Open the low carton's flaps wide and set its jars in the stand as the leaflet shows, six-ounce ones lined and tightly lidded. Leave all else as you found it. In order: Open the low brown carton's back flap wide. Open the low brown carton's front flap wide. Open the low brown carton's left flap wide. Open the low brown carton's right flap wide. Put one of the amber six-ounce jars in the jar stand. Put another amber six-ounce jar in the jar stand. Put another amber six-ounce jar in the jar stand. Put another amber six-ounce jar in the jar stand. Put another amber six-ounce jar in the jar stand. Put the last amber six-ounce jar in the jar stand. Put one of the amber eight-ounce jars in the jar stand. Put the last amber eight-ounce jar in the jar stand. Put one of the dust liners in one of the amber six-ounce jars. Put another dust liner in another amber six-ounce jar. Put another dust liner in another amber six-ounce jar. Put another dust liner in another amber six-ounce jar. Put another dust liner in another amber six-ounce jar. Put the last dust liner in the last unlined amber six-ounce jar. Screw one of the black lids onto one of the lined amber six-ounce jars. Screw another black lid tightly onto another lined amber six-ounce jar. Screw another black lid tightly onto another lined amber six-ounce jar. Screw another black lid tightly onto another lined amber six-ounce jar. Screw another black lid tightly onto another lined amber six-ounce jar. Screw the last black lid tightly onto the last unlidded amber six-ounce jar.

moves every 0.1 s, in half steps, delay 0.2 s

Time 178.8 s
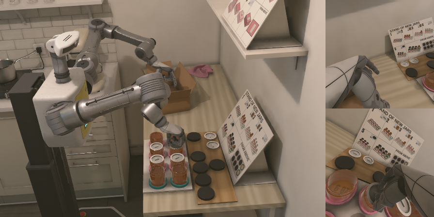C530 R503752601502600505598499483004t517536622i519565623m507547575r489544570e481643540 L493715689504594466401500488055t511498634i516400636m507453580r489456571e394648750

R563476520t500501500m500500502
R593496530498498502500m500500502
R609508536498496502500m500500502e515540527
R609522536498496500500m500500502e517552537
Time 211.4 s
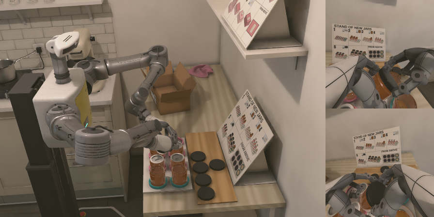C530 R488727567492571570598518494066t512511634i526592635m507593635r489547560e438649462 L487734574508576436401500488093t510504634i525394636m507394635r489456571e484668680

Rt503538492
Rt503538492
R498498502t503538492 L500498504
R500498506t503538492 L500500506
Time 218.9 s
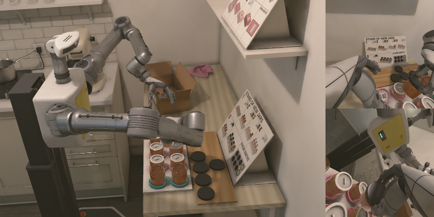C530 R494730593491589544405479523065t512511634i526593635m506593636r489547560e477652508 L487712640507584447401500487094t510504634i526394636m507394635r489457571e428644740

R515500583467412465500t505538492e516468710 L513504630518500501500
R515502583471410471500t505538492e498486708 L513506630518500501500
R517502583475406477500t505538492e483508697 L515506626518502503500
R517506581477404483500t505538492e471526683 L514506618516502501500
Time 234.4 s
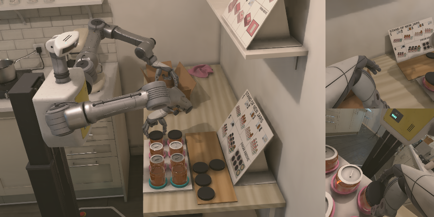C530 R477752625500600500400500510066t512510634i527592635m507592635r488547560e484660553 L493715689504594466401500488094t510504634i526394636m507394635r489457571e395648749

R498508498502542500500t504539492
R500508498500518500500t504539492
Rt504539492
R498508498500502500500t504539492
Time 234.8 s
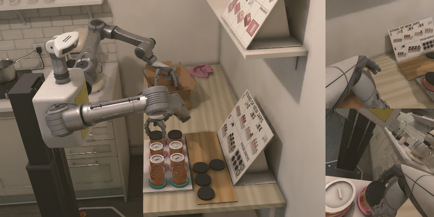C530 R477752625500600501413500549066t512510634i526591635m507592635r488547560e485659544 L493715689504594466401500488094t510504634i526394636m507394635r489457571e394648749

Rt504539492
Rt504539492
R498496498t504539492
R498476498500500500500t504539492
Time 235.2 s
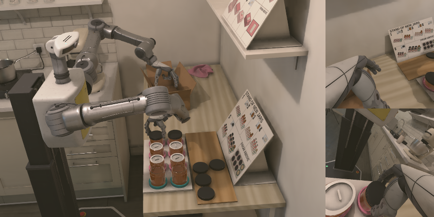C530 R477752625500600501414500550066t512510634i526591635m507592635r488547560e485659544 L493715689504594466401500488094t510504634i526394636m507394635r489457571e394648750

R498458498500484500500t504539492
R496444498500462500500t504539491
R496440496500438500500t504539492
R498436492500418498500t504539492
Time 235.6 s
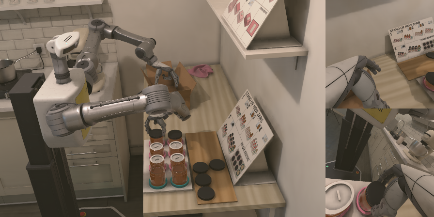C530 R478747625500600501410499544066t512510634i526592635m506592636r488547560e484655545 L493715689504594466401500488094t510504634i526394636m507394635r489457571e394648750

R501444480500408498500t504539492
R503458466502406498500t504539492e488472552
R506474452502406498500t504539492e489476536 L495496480498500500500
R508484440504404498500t504539492e491476518 L492496454494500500500
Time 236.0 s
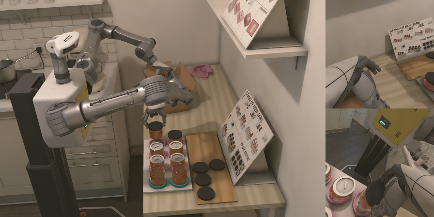C530 R478735623500600503401500487066t512510634i526592635m506592636r488547560e482649555 L493715689504594466401500488094t510504634i526394636m507394635r489457571e394648749

R507490432508404494500t504539492 L489494420490500498500
R507492430514408491500t503539492 L484490391488500498500
R509492430520410487500t503539492 L481490371486500499500
R509492430526410487500t503539492 L481490363484500497500
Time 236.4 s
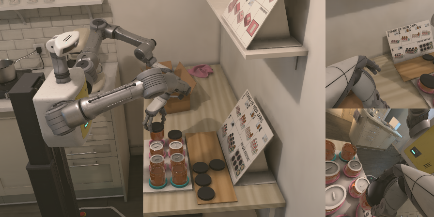C530 R480732611500600509430506428066t512510634i526592635m506592636r488547560e480643552 L492714678505592461401500488094t510504634i526394636m507394635r489457571e401647749

R509492430527410483500t503539492e485460411 L481492361482500497500e605482468
R509492430527412481500t503539492e478462399 L481490361482500499500
R509492432529414475500t503539492 L479490363482500499500
R509492432531416469500t503539492 L479492363482500499500
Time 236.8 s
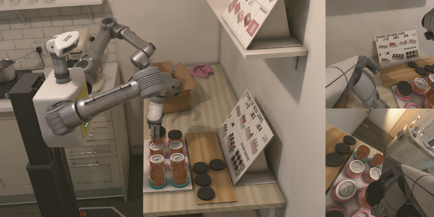C530 R483731598498596527488527404066t512510634i526592635m506592636r488547560e477635533 L489713650506587451401500488094t510504634i526394636m507394635r489457571e422644742

R507492432531418465500t503539492m501480496 L481496363484500499500
R507492432531420465500t503539492 L485500362484500499500e638512401
R509494432532422459500t503539491 L489512362486500497500e640524381
R509494432534428453500t503539491 L493528364490500498500e633538367
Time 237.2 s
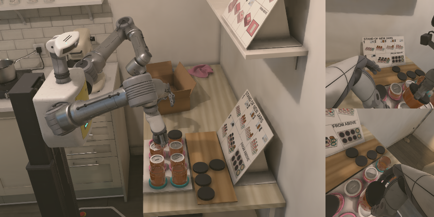C530 R485730585496588547550542425066t512510634i526592635m507592636r488547560e468633503 L485711621507580441401500488094t510504634i526394636m507394635r489457571e450644726

R508496436534434453500t503539491 L499546370e619552359
R506496442530440455500t503539492e395542376 L503558376
R504496454525454463500t503539492e415532415 L504562396
R503496468519468473500t503539492 L505564418
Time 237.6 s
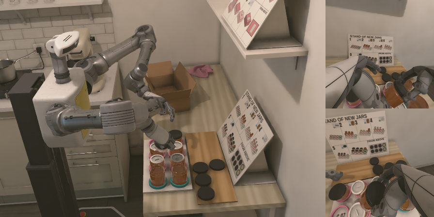C530 R488729573493577564590532471066t512510634i526592635m507592636r488547560e448641473 L485718594507577436401499488094t510504634i526394636m507394636r489457571e475653698

R501498484511482486500t503539492 L506558444
R500498496t503539492 L505552462
Rt503539492 L503534480
R498498502500502500500t503539492 L500514492
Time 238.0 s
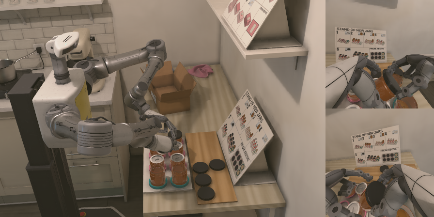C530 R488728567491571570598518495066t512510634i526592635m507592636r488547560e440643465 L487731576507577436401499488094t510504634i526394636m507394636r489457571e483665682

Rt504539492 L500500500
Rt504539492
Rt504539492
Rt504539492
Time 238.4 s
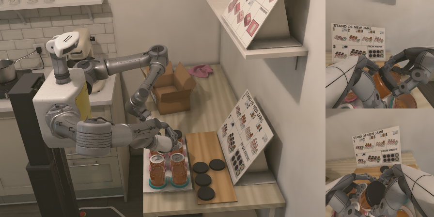C530 R488728567491570570598518494066t512510634i526592635m507592636r488547560e439644465 L487734574507577436401500488094t510504634i526394636m507394636r489457571e484667680

Rt504539492 L498500504
R498500506t504539492 L498500508
R498500508t504539492 L498498508
Rt504539492 L498498506
Rt504539492
